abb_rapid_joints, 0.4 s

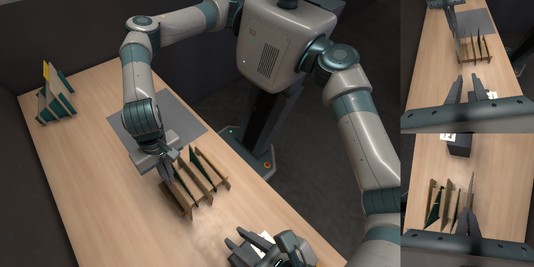R joints 97 -1 -93 65 -77 79 -24, 669 153 188, 0 21 -98, 100 -1 0, 4. L joints 69 55 -41 78 105 -105 116, 633 399 245, 0 -58 -82, -100 -1 0, 29. Torso joints 731. Base. Camera 743 389 773, -36 -44 -82, -78 62 1
T_ROB_R: MoveAbsJ [97.2,-1.3,-92.9,64.5,-77.4,79.3,-24.3], vmax, fine, tool0;
T_ROB_R: g_MoveTo 3.5;
T_ROB_L: MoveAbsJ [69.0,55.4,-40.7,78.0,105.1,-105.3,116.1], vmax, fine, tool0;
T_ROB_L: g_MoveTo 28.6;
Set_torso [730.6];
Set_base [0.0,0.0,0.0];

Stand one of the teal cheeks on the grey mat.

T_ROB_R: MoveAbsJ [104.6,-0.1,-89.9,62.3,-71.9,85.9,-26.2], vmax, fine, tool0;
T_ROB_R: g_MoveTo 0.0;
T_ROB_L: MoveAbsJ [69.1,55.3,-40.7,78.0,105.1,-105.3,116.2], vmax, fine, tool0;
Set_base [0.1,0.0,0.0];
